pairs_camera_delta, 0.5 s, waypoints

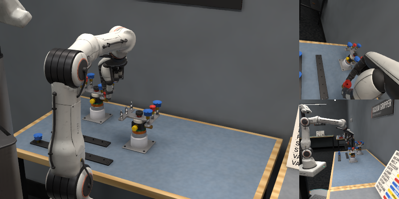R -174 -25 1727, -3 93 37, -33 -36 87, 7, tips 22 47 176, 22 86 177, 10 64 89, -15 60 80, -31 60 72. Camera 917, 1 -91 -41

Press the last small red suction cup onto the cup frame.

position x=+78 y=+11 z=+18 rotation rx=-1.3 ry=-1.3 rz=-0.5 grip=-7 thumb thumb_x=+1 thumb_y=+11 thumb_z=-3 index index_x=+2 index_y=-11 index_z=-3 middle middle_x=+0 middle_y=+0 middle_z=+0 ring ring_x=+0 ring_y=+0 ring_z=+0 little little_x=+1 little_y=-1 little_z=+0
